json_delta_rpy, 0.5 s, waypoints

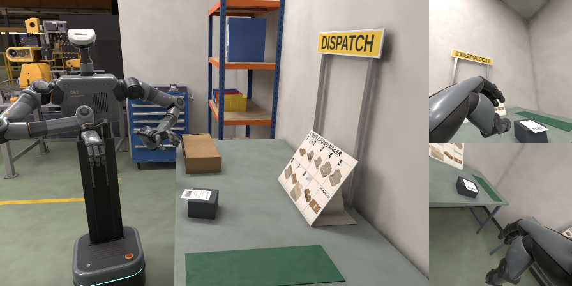R 439 11 1013, 10 1 -99, 98 18 10, 71, tips 17 3 124, 28 90 124, 6 90 125, -16 90 121. L 445 327 1048, 90 7 -44, -29 -67 -69, 35, tips 17 -21 124, 26 -72 125, 6 -73 125, -15 -73 121. Base. Camera 1810 33 1522, -88 34 -31, 36 93 1

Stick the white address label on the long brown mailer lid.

{"right": {"position": {"x": -0.6, "y": 1.9, "z": 0.5}, "grip": 0.73, "thumb": {"thumb_x": 0.2, "thumb_y": -0.2, "thumb_z": -0.4}, "index": {"index_x": -0.1, "index_y": -0.4, "index_z": -0.2}, "middle": {"middle_x": 0.0, "middle_y": 0.2, "middle_z": 0.0}, "ring": {"ring_x": 0.4, "ring_y": -0.2, "ring_z": 0.0}}, "left": {"position": {"x": -1.3, "y": 1.8, "z": 0.0}, "grip": 0.36, "thumb": {"thumb_x": -0.1, "thumb_y": -0.2, "thumb_z": 0.3}, "index": {"index_x": -0.1, "index_y": -0.2, "index_z": 0.0}, "middle": {"middle_x": 0.0, "middle_y": -0.2, "middle_z": 0.1}, "ring": {"ring_x": -0.3, "ring_y": 0.2, "ring_z": 0.0}}, "base": {"forward": -3.0, "left": 0.1, "turn_left": -3.9}}
